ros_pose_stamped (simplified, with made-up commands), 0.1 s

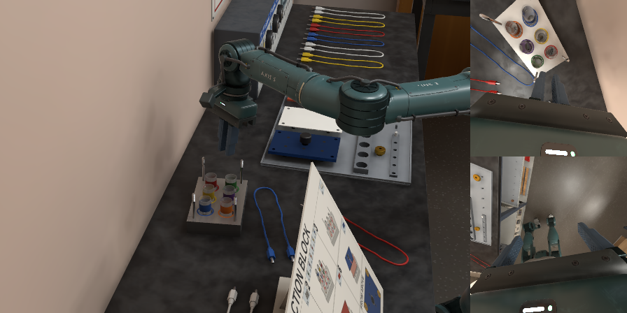R 382 -165 327, 0 0 -100, 0 -100 0, 110. L 327 695 120, -3 11 -99, 95 31 1, 14. Base. Camera -882 1143 889, 79 -31 -52, -35 -94 2
right_pose: {position: {x: 0.3822, y: -0.1650, z: 0.3272}, orientation: {x: 1.000, y: 0.000, z: 0.000, w: 0.000}}
right_gripper: {position: 0.1100}
left_pose: {position: {x: 0.3273, y: 0.6950, z: 0.1197}, orientation: {x: -0.588, y: -0.807, z: -0.038, w: 0.045}}
left_gripper: {position: 0.0145}
base: {forward: 0.0000, left: 0.0000, turn_left: 0.000}

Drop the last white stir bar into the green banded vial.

right_pose: {position: {x: 0.3821, y: -0.1652, z: 0.3269}, orientation: {x: 1.000, y: 0.000, z: 0.000, w: 0.000}}
left_pose: {position: {x: 0.3435, y: 0.6381, z: 0.1317}, orientation: {x: -0.594, y: -0.804, z: -0.013, w: 0.009}}
